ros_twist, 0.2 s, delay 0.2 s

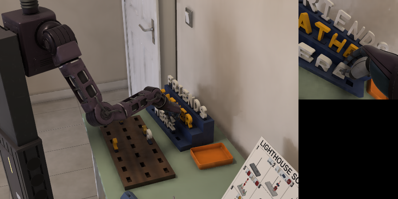R 492 -291 101, 10 14 -99, 94 -34 4, 8, tips 12 29 105, 21 50 105, 6 50 106, -8 36 47, -18 35 43. Base. Camera -541 -1447 1063, 54 69 -48, 77 -64 -4

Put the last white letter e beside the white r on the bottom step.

twist: {linear: {x: 0.007, y: -0.002, z: -0.003}, angular: {x: 0.00, y: 0.00, z: 0.00}}
gripper: {position: 0.000}
thumb: {thumb_x: 0.000, thumb_y: 0.000, thumb_z: 0.000}
index: {index_x: 0.000, index_y: 0.000, index_z: 0.000}
middle: {middle_x: 0.000, middle_y: 0.000, middle_z: 0.000}
ring: {ring_x: 0.000, ring_y: 0.000, ring_z: 0.000}
little: {little_x: 0.000, little_y: 0.000, little_z: 0.000}
cmd_vel: {linear: {x: 0.000, y: 0.000}, angular: {z: 0.00}}
